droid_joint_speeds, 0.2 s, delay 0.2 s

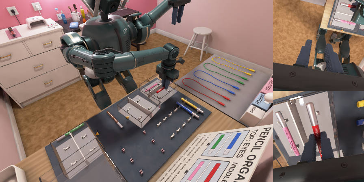R joints 103 0 -99 82 -76 83 -10, 422 83 75, 0 0 -100, 100 1 0, 11. L joints 147 50 -101 102 -46 114 -122, 323 235 355, 0 0 -100, 0 -100 0, 28. Torso joints 255. Base. Camera 761 -393 599, -56 45 -70, 65 76 -3

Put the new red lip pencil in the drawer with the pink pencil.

[-0.08, 0.00, -0.09, 0.01, -0.06, -0.10, 0.01, 1.00, 0.00, -0.01, 0.00, 0.00, 0.00, 0.00, 0.00, 0.74, 0.000, 0.000, 0.000, 0.00]
